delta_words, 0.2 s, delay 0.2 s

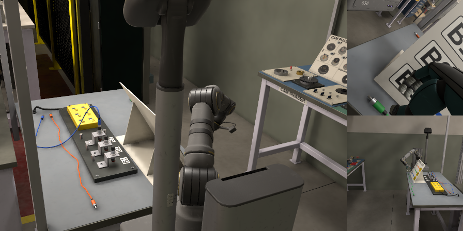R 137 750 1225, -1 100 1, -89 -1 -46, 24, tips 12 21 104, 18 57 105, 3 58 105. Base. Camera 1702, 2 43 90, 100 -5 0

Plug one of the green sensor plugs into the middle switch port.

R down 12 near 1 tipright 1 open 1t500500500m500500500 B500500500
